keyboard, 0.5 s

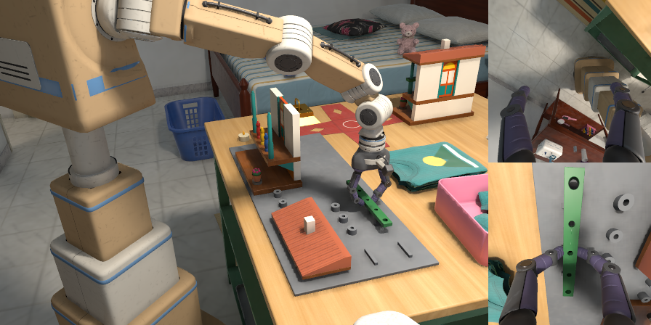R 264 638 955, 0 100 0, -98 0 -22, 16, tips 0 -15 145, 0 17 146. L -469 348 1526, 0 100 0, 79 0 -61, 126, tips 0 75 146, 0 -74 147. Base. Camera 1457, -3 47 88, 100 7 0

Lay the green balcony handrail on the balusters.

R> a4 r44 s1 x15
